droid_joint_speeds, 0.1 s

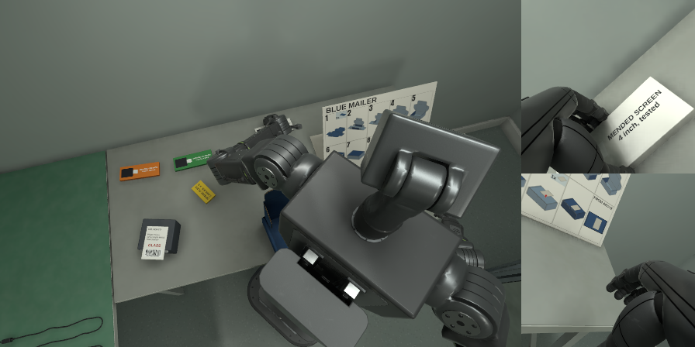R joints -20 45 -17 119 23 -36 18, 380 -212 909, 14 14 -98, 93 34 18, 76, tips 13 -5 105, 18 84 105, 4 84 105, -10 84 102, -23 83 88. L joints -12 39 -6 86 0 -57 76, 384 480 812, 0 0 -100, -55 -83 0, 54, tips 14 -11 105, 17 -78 107, 3 -77 105, -11 -76 102, -23 -74 92. Torso joints 886. Base. Camera -165 43 1947, 29 28 -92, 65 -76 -3

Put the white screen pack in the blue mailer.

[0.00, 0.00, 0.00, 0.00, 0.00, 0.00, 0.00, 0.06, 0.000, 0.000, 0.000, 0.000, 0.000, 0.000, 0.000, 0.000, 0.000, 0.000, 0.000, 0.000, 0.000, 0.000, 0.000, -0.13, 0.11, 0.11, 0.34, 0.12, -0.23, -0.03, 0.52, 0.000, 0.000, 0.000, 0.000, 0.000, 0.000, 0.000, 0.000, 0.000, 0.000, 0.000, 0.000, 0.000, 0.000, 0.000, 0.000, 0.000, 0.000, 0.00]
